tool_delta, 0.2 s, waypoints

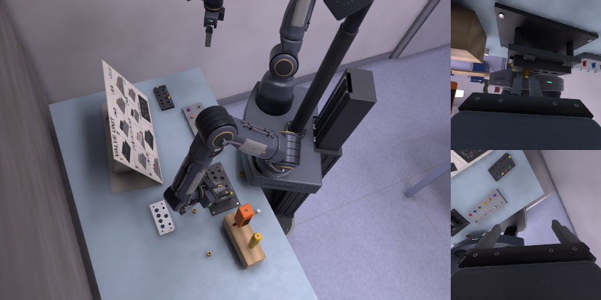R 67 1028 1098, 0 100 0, 8 0 100, 110. L 134 1248 556, 67 58 46, -58 1 82, 13. Base. Camera 1349, 11 86 49, 99 -12 0

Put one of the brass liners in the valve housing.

R500500500500500500500 L502500502500500500487 B500500500
